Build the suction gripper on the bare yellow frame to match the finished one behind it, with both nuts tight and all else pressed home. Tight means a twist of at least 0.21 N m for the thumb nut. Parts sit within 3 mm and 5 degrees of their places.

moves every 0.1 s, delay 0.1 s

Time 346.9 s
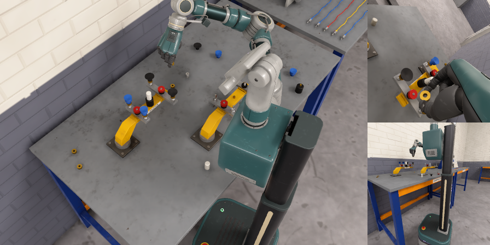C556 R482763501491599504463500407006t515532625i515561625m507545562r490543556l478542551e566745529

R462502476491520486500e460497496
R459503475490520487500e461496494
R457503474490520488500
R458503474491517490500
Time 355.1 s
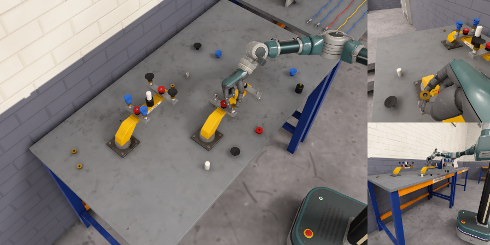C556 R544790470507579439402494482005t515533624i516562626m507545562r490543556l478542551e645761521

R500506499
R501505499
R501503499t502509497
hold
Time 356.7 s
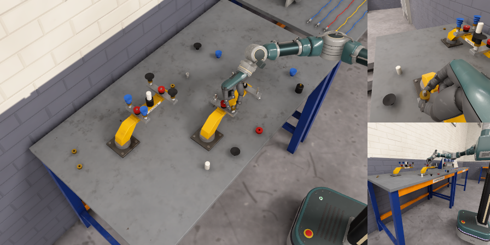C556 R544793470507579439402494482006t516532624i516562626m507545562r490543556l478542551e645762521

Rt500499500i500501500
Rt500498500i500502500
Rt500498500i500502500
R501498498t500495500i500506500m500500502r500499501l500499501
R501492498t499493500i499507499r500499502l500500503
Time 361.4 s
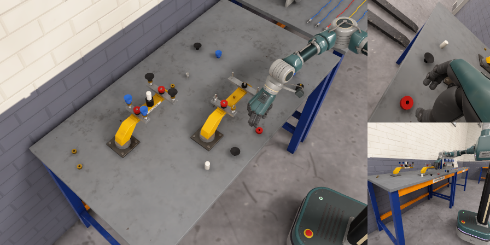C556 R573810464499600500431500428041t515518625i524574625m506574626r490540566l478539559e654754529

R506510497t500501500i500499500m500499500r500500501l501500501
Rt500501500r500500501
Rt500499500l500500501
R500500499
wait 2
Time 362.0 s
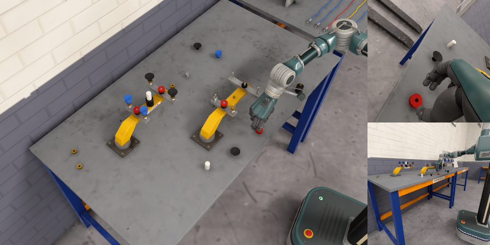C556 R574813463500600500432500427037t515521624i524573625m506573626r490540566l479539560e655756530

hold
R500500499
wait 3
R500506499500498500500
R499512500500496500500
R499515500
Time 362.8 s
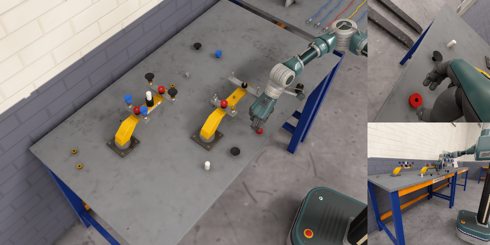C556 R574815463500600500433500425037t515521624i524573625m506573626r490540566l479539560e654758529

R499515499
R500515498
R500513499
R501510499
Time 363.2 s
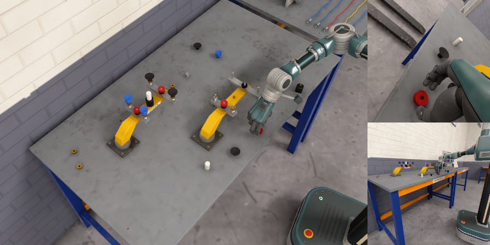C556 R573820463500600500435500424037t515521624i524573625m506573626r490540566l479539560e654760528

R501507499
hold
hold
hold
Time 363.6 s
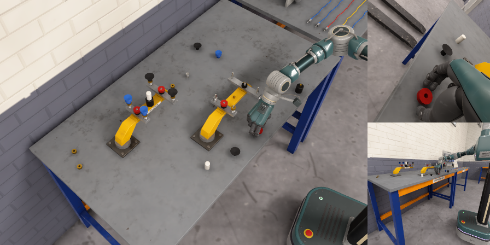C556 R573824464500600500435500424037t515521624i524573625m506573626r490540566l479539560e654762528

Rt500505500i500495500m500495500
R501500499500499500500
Ri500495500m500494500
Rt500504500i500495500m500494500
Ri500495500m500494500
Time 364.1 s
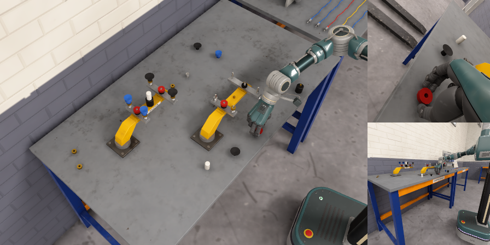C556 R573824464500600500435500424028t515525624i524568625m506568626r490540566l479539560e654762528

Rt500504500i500494500m500494500
Rt500502499i500498499m500499499
R500500499t500507498i499497499m500498498r500500498l500500498
R500499499t501509498m500498498r500500497l501500497
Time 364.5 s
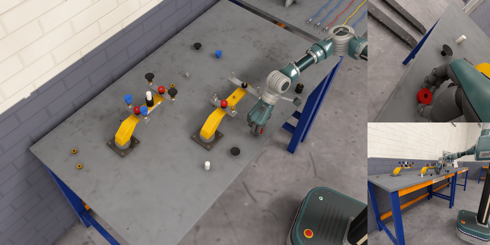C556 R573824464500600500435500424024t515525624i524565626m507564626r490540566l479539560e654762528

R500492498i499496499m500497499r500500497
R501484499t500507499r500500497l501501497
R500473502t500505499i500497499r500500497e501486504
R498465506500499500500r500500497l500500498e500481504
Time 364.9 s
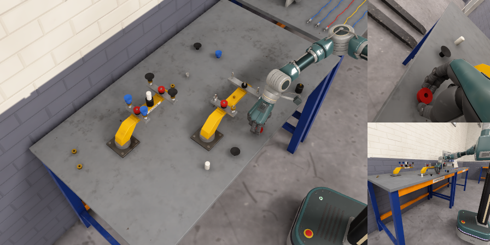C556 R573819464500600500435500424023t515526624i524565626m507564625r490540562l479540556e654759529

R496457510500498500500m500498499r500501498l500501498e500478504
R495452514500497500500
R494451517500496500500
R493453520501496500500
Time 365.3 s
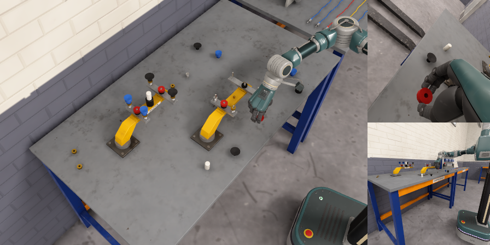C556 R571801469499600500438499422023t515526624i524565625m507564625r490541560l479541554e655750531

R490459526501496499500
R488464533500496499500
R486474540500496500500
R485483543500497500500e495493497
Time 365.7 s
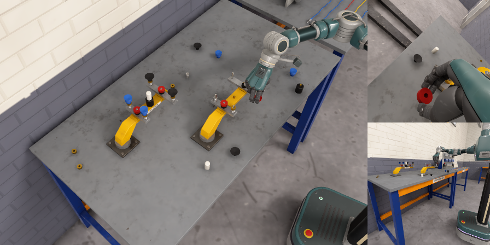C556 R567784482500600500443500418023t515526624i524565625m507564625r490541560l479541554e654745530

R485492541500498500500
R487497536501498500500
R490500527t501506498i499496499r499501499
R494500518501499500500t500506499i499497499
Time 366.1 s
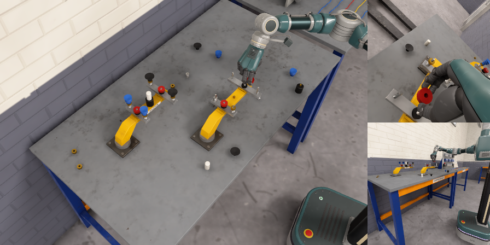C556 R562781498500600500445499416023t515526624i524565625m507564625r490541560l479541554e652744529

R497499508
hold
hold
hold
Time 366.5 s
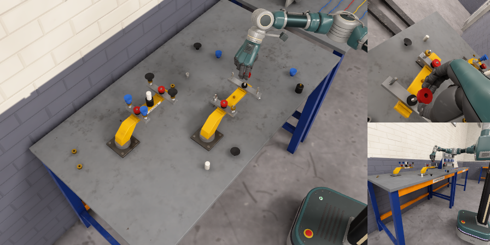C556 R560781503500600500446500416023t515526624i524565625m507564625r490542559l479541553e650744527

R500506498
R499512498500500499500
R498515497
R498513497500500499500
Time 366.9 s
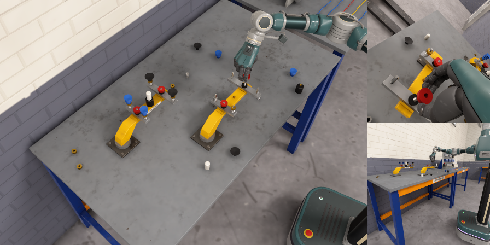C556 R559784503501600500446500416023t515526624i524565625m507564625r490542559l479541553e650745527

R499511497501500499500
R500507498
R501504498
R501501499
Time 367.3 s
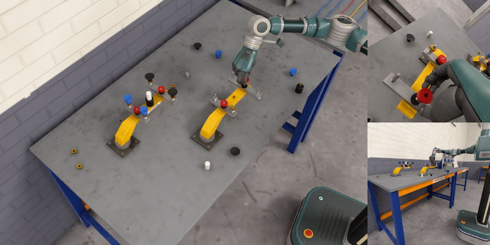C556 R559789503502600501446502416023t515526624i524565625m507564625r490542559l479541553e649748526

hold
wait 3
R500500498
R500501498
R501502498
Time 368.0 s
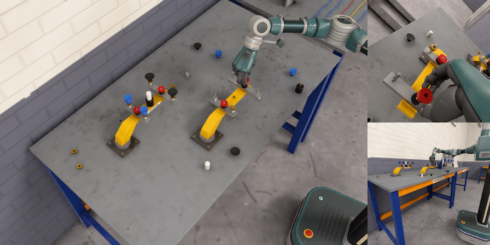C556 R559789503502600501446502416023t515526624i524565625m507564625r490542559l479541553e649748526

R501503498
R501503499
R501503499
hold
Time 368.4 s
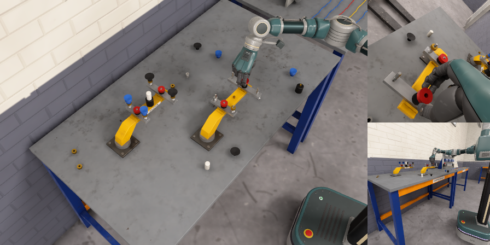C556 R559790503502600501446502416023t515526624i524565625m507564625r490542559l479541553e649748526

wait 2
R500499498
hold
R500502498
R501504498e498500499
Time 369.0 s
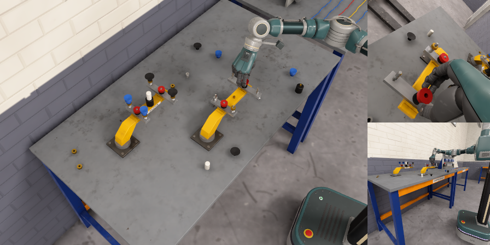C556 R559791503502600501446502416023t515526624i524565625m507564625r490542559l479541553e649749526

R501505498e498500499
R501503499e500500500
hold
Rt501507499m499499501
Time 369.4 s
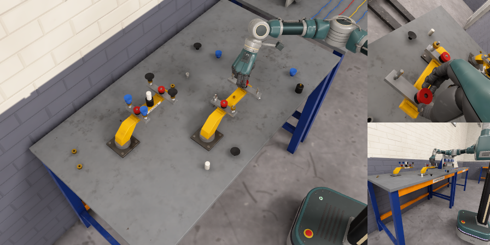C556 R559793503502600501446501416023t515526624i524565625m507563625r490542559l479541553e649749526

R500501498500500499500
Rm500499500
hold
R501500498500503500500t502509498i500496500m500498499
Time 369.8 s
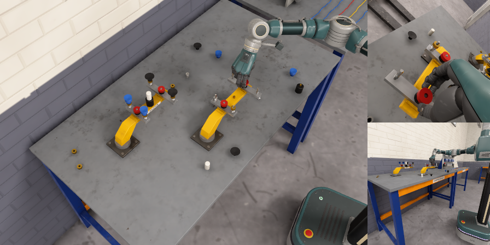C556 R559793503502600501446502416023t515526625i524565625m506563626r490542559l479541553e648749526

R501500499500520502500t502514496i499493499m500495498r500501499l500500499
R501500499500538503500t502517495i499492498m500494498r500501498
R502500499500545502500t502518495i499491498m500493498r500501498l500500498
R501500498500543501500r500501498
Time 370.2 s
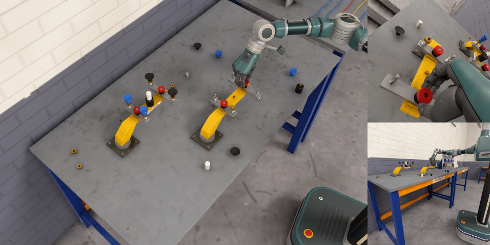C556 R559793503501600500425501434021t515527624i524564626m506563625r490542558l478541553e655748531

R501500498500537501500i498490497l500501499e510481506
R500500498500521501500t504517495i498491497
R500500498
R500500498500501500500
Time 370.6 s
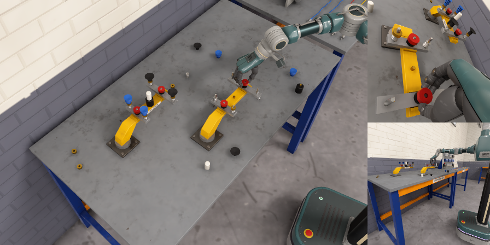C556 R559793503499600500402499478021t514527624i524564626m506562626r490543556l478542551e661741534

hold
hold
Rt502511497i499494498m500496498
R500500498501499500500t501503500i500499500m500499500
Rt500499500i500501500m500501500
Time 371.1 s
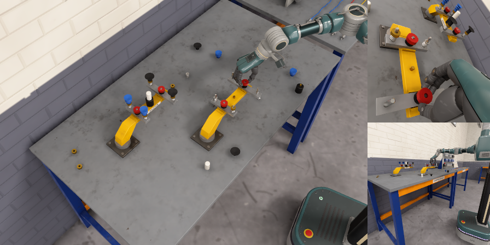C556 R559793503500600500402499479021t514527624i524564625m506562626r490543556l478542551e661741534

Rt500499500i500502500m500502500
R497497497t500499500i500502500m500502500
R494495495500501500500t500498500i500503500m500503500
R492495491t501495500i500507500m500508500r500499502l500499501
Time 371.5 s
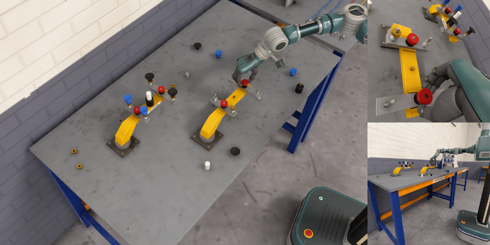C556 R558792503500600500402500478028t514522625i524566626m506564626r490543556l478542551e659741533

R492497487t502498499i500505500r500498505l501498505
R489497486r500499504l500499503
R485497488t504506499i499501500l501498503
R481497495t503511500r500498504l501498503
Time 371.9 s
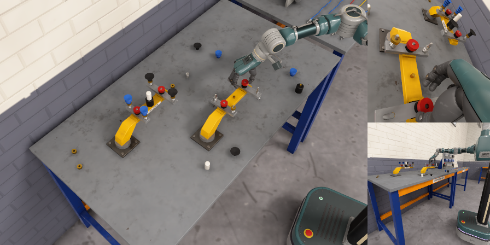C556 R554792499500600500402500479047t515509624i524571626m507572626r490542561l478540555e654741530

R479498502t500515499
R484499510t495516499r500499503
R494500515t493510499r500500502l500500501
R506499515t497502500
